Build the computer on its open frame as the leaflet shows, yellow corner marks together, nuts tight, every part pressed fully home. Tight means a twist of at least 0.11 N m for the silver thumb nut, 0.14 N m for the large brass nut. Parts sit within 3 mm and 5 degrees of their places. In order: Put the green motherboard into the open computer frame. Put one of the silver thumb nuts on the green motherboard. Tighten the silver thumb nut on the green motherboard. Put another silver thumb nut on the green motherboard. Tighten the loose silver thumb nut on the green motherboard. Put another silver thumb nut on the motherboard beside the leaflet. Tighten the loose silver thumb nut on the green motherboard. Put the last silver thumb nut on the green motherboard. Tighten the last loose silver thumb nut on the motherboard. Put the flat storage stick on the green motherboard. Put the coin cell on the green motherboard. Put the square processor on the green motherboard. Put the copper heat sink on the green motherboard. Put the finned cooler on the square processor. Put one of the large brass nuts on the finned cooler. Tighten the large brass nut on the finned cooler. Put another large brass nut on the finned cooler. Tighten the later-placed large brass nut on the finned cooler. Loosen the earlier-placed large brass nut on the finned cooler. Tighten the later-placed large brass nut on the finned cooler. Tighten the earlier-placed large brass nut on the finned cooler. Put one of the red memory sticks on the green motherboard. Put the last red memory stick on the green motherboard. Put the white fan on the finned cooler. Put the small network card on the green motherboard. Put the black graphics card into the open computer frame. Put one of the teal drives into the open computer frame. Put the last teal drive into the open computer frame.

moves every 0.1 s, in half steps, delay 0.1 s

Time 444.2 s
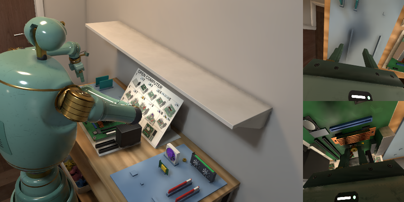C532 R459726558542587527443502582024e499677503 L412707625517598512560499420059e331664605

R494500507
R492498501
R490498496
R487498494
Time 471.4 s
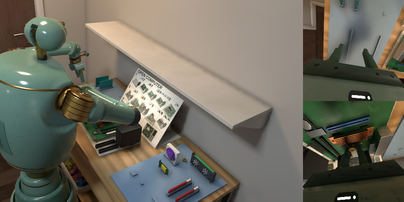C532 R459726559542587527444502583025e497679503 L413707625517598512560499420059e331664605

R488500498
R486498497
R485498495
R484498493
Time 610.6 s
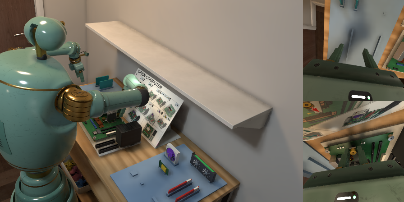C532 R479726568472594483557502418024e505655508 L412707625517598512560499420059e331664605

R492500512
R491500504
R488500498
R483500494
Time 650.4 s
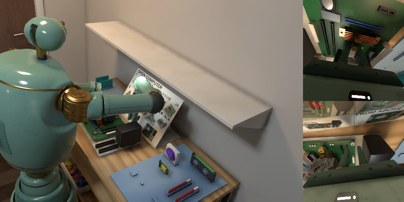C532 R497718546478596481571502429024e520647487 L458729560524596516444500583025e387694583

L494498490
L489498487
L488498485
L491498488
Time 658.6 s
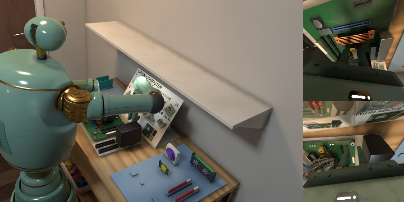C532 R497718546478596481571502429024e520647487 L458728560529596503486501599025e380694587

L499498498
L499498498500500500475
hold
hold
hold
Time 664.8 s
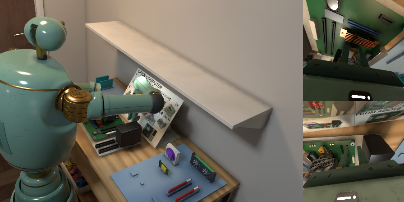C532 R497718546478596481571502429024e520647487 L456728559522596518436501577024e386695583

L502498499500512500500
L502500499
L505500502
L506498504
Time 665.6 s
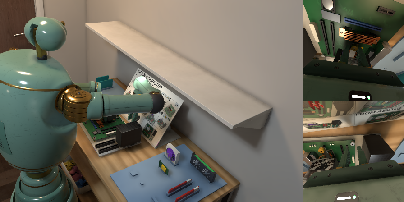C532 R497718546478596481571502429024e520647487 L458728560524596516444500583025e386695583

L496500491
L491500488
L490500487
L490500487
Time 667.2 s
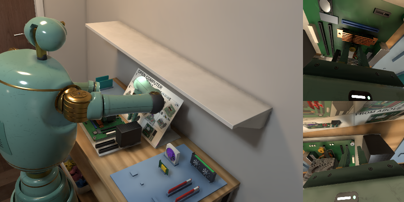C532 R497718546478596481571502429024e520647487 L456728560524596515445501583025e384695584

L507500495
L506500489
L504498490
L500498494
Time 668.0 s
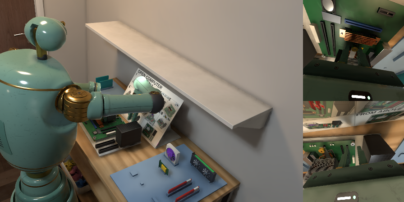C532 R497719546478596481571502429024e520647487 L457728559524596516444500583025e386695583

L492498490
L492498497
L493498503
L492498507
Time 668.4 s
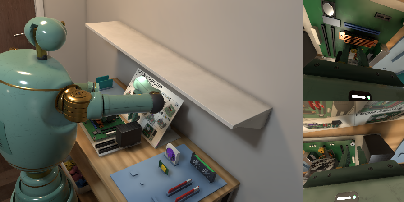C532 R497718546478596481571502429024e520647487 L456728558524596516444500583024e385695583

L493500509
L499500507
L503500507e500504496
L508500510
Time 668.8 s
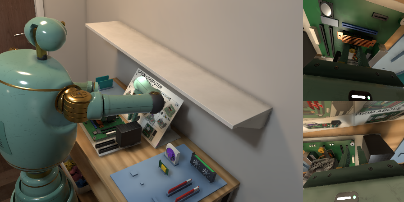C532 R498718546478596481571502429024e520647487 L455728559524596515445501583025e383695584

L508502510
L506500510
L505500507
L507498501
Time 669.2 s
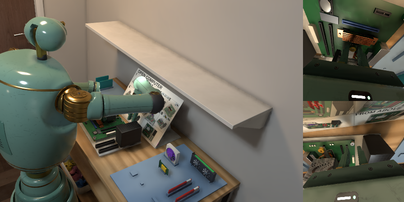C532 R497718546478596481571502429024e520647487 L457728560524596515445501583025e384695584

L507498495
L507500491
L504500490
L499498492
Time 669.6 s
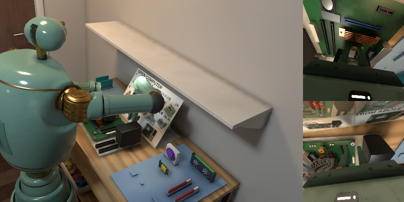C532 R497718546478596481571502429024e520647487 L458728560524596516444501583024e386695583

L494498491
L491498488
L491498488
L492498490
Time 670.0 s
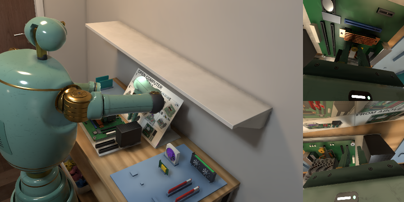C532 R497718546478596481571502429024e520647487 L457728559524596516444500583025e386695583

L491500493
L491500499
L491500504
L493500509
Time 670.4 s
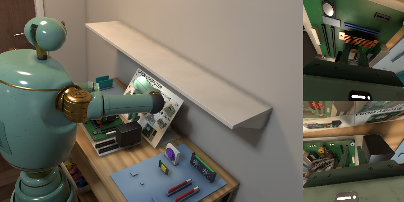C532 R497718546478596481571502429024e520647487 L456728559524596516444500583024e385695583

L495500509
L499498507
L503498507
L506498510
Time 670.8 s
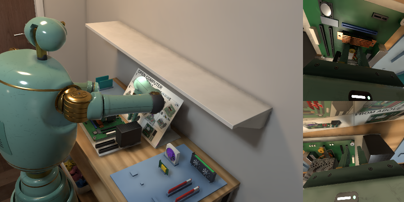C532 R498718546478596481571502429024e520647487 L455728559524596515445501583025e383695584

L509498512
L509500512
L507500508
L505498502
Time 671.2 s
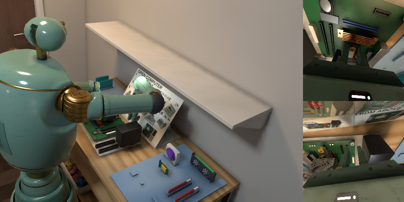C532 R498718546478596481571502429024e520647487 L457728560524596515445501583025e384695584

L505498496
L507498491
L505500491
L502500495
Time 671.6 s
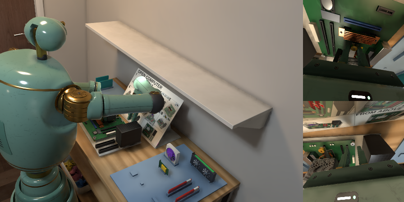C532 R497718546478596481571502429024e520647487 L458728560524596515444501583024e386695583

hold
hold
L500500494
L497500493
L494500490
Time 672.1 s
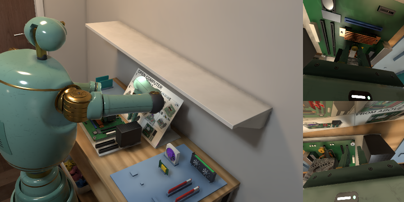C532 R497718546478596481571502429024e520647487 L458728560524596516444500583025e386695583

L490500487
L489500487
L491500488
L491500495
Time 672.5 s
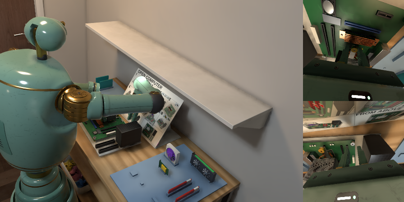C532 R497718546478596481571502429024e520647487 L456728559524596516444500583025e386695583

L492498501
L492498507e489504500
L494500511
L497500508
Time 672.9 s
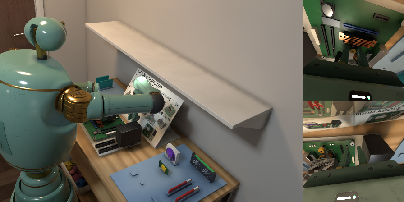C532 R498718546478596481571502429024e520647487 L455728559524596516444501583024e384695583

L500500506
L504498509
L509498512
L509498512
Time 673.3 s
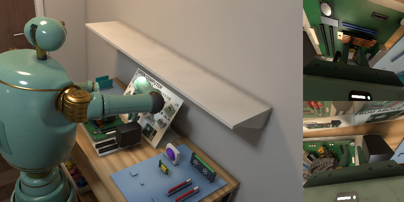C532 R497718546478596481571502429024e520647487 L455728560524596515445501583025e383696584

L508500510
L508500503
L507500497
L506500493
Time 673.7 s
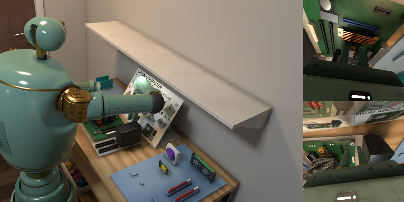C532 R497718546478596481571502429024e520647487 L457728561524596515444501583024e385695583

L504498490
L503498490
L499498492
L494498490
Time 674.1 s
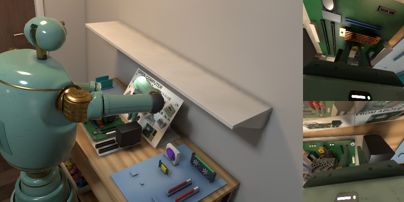C532 R497718546478596481571502429024e520647487 L458728560524596516444500583025e386695583

L491498488
L489498489
L489500489
L491500495
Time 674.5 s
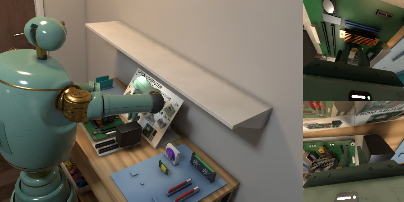C532 R497718546478596481571502429024e520647487 L457728559524596516444500583025e386695583

L492498501
L491498506
L493500509
L497500508
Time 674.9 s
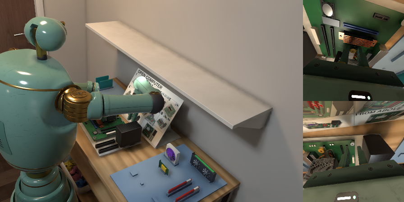C532 R498718546478596481571502429024e520647487 L455728559524596516444501583024e384695584

L502500506
L506500509
L506500510
L506500510
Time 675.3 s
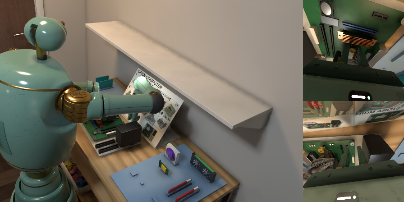C532 R497718546478596481571502429024e520647487 L455728560524596515444501583025e384695584

L508500510
L509498505
L506498498
L505498491
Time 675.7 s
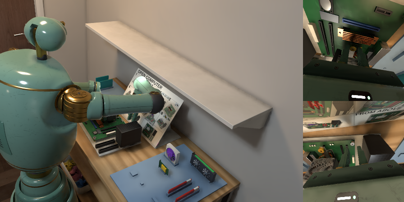C532 R497718546478596481571502429024e520647487 L457728561524596515444501583024e385695584

L506500489
L503500490
L499500492
L494500490
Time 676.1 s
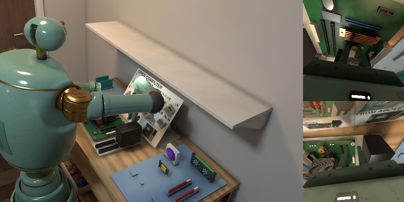C532 R497718546478596481571502429024e520647487 L458728560524596516444500583025e386695583

L491500488
L491500488
L492500490
L491500495
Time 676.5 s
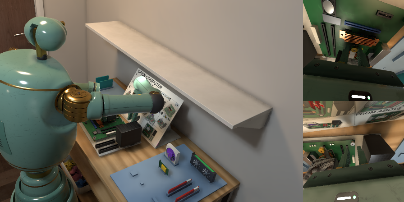C532 R497718546478596481571502429024e520647487 L457728559524596516444500583025e386695583

L492500501e491506499
L493500505
L495500509
L499500507
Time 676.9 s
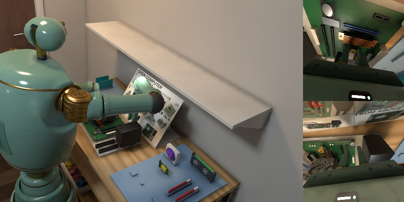C532 R497718546478596481571502429024e520647487 L455728559524596516444501583024e384696583

L500498506
L506498509
L506498510
L506500510
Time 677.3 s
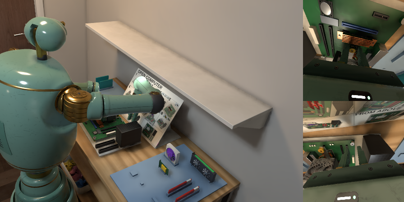C532 R498718546478596481571502429024e520647487 L456728560524596515444501583025e384695584

L506500510
L507500506
L508498499
L508498493
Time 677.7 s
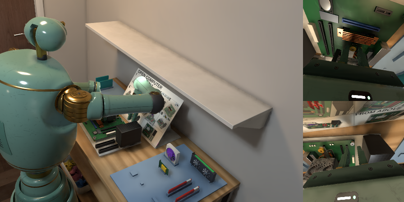C532 R497718546478596481571502429024e520647487 L457728561524596515444501583024e385695584

L506498487
L501498491
L497498493
L492498490
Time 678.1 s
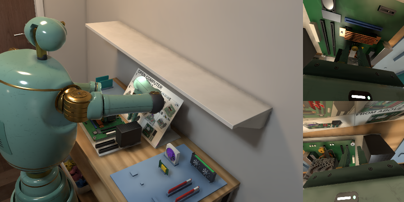C532 R497718546478596481571502429024e520647487 L458728560524596516444500583025e386695583

L489500487
L490500487
L491500488
L491500495
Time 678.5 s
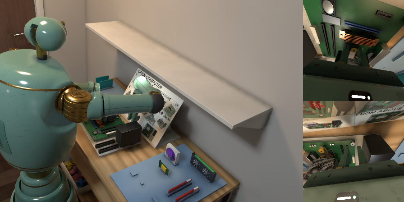C532 R497718546478596481571502429024e520647487 L456728559524596517444500583025e386695583

L493500503
L492498507
L493498509
L499498507
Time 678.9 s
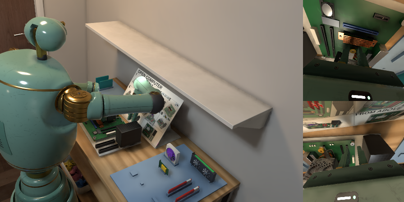C532 R497718546478596481571502429024e520647487 L455728559524596516444501583024e384695584

L503498507
L506498509
L507500512
L507500512
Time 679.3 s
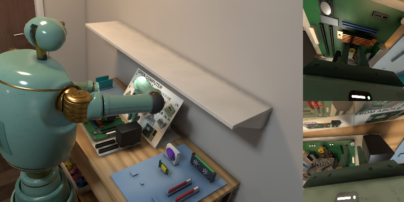C532 R497718546478596481571502429024e520647487 L455728560524596515444501583025e384695584

L506500510
L506498504
L506498498
L500498496
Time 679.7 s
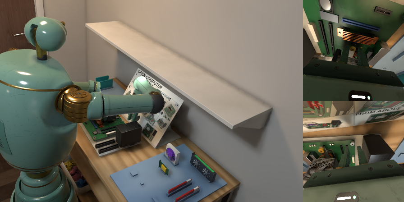C532 R497718546478596481571502429024e520647487 L457728561524596515444501583024e385695584

L496500495e500506494
hold
hold
L499498498
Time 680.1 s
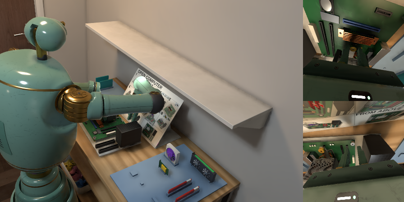C532 R497718546478596481571502429024e520647487 L457728560524596516444501583024e385695583

hold
hold
L497500497
L495500498
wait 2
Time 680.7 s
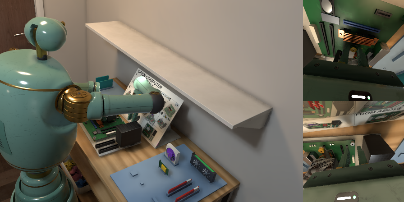C532 R497718546478596481571502429024e520647487 L456728560524596516444501583024e385695583

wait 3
L502498499
L504498500
L507498501
L507500501
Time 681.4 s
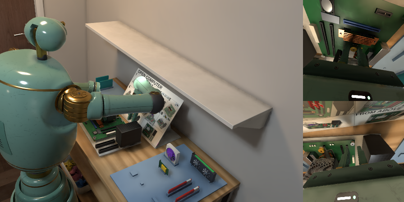C532 R497718546478596481571502429024e520647487 L457728560524596516444501583024e385695583

L506500498
L505498491
L501498493
L497498493
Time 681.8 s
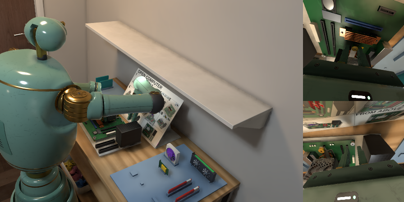C532 R497718546478596481571502429024e520647487 L458728560524596516444500583025e386695583

L494498490
L491498488
L489500487
L490500487
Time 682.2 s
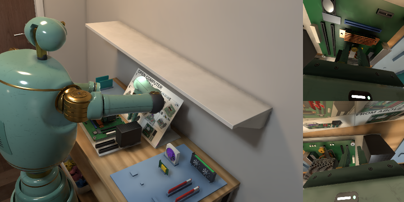C532 R497718546478596481571502429024e520647487 L457728559524596516444500583025e386695583

L491500493
L492498501
L494498507
L493500509
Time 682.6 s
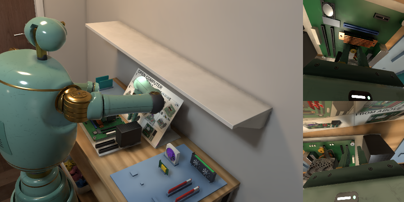C532 R498718546478596481571502429024e520647487 L455728559524596516444500583024e385695583

L497500508
L501500508
L504500509
L506500510
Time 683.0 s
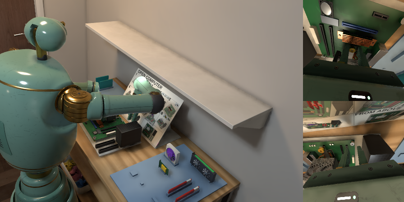C532 R498718546478596481571502429024e520647487 L455728560524596515445501583025e384695584

L508500510
L508500510
L506500504
L506500498
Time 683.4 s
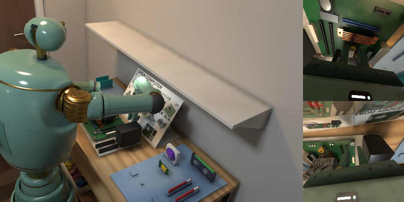C532 R497718546478596481571502429024e520647487 L457728561524596515444501583024e385695584

L505498491
L504498490
L501500491
L497500493
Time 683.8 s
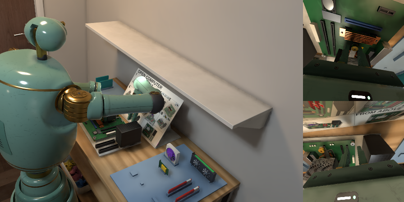C532 R497718546478596481571502429024e520647487 L458728560524596516444500583025e386695583

L494500490
L491498488
L491498488
L491500488e495506493
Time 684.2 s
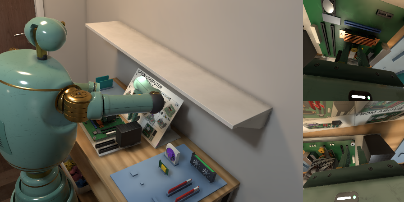C532 R497718546478596481571502429024e520647487 L457728559524596516444500583025e386695583

L491500495
L492500501
L491500506
L493500509
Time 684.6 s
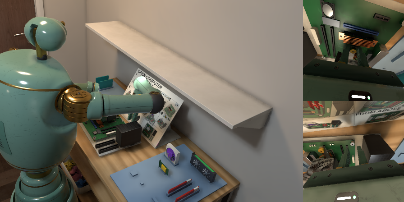C532 R497718546478596481571502429024e520647487 L455728559524596516444500583024e384696583

L499500507
L501500508
L506498510
L507498512
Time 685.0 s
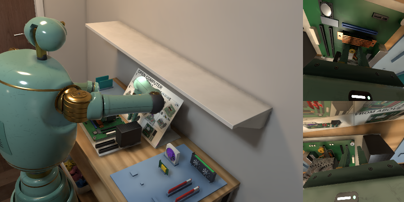C532 R497718546478596481571502429024e520647487 L455728559524596515445501583025e383696584

L506498510
L507498508
L508498503
L507498497
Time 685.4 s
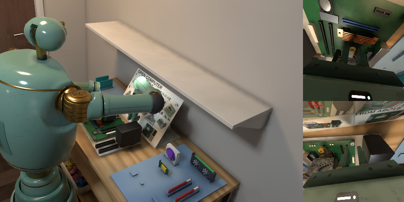C532 R497718546478596481571502429024e520647487 L457728561524596515444501583024e384695584

L508498493
L506500489
L501500491
L496500491
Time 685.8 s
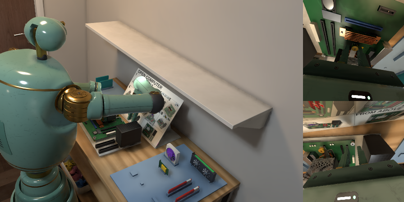C532 R497718546478596481571502429024e520647487 L458728560524596516444500583025e386695583

L493500488
L490500487
L490500487
L491500488
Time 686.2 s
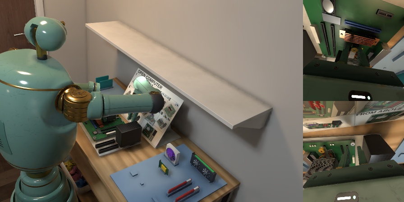C532 R497718546478596481571502429024e520647487 L457728559524596517444500583025e386695583

L493498494
L494498500
L491500506
L490500508
